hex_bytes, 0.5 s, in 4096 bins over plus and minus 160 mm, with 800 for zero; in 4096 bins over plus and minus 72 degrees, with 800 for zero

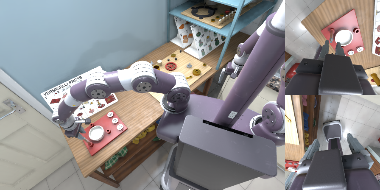R 427 704 584, 0 100 0, 91 0 -42, 94. L -438 772 336, -1 100 -1, 5 1 100, 25. Base. Camera 948, -9 79 60, 99 12 0

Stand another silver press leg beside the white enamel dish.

806801802800800800000588C8671C801804903BB5800800800
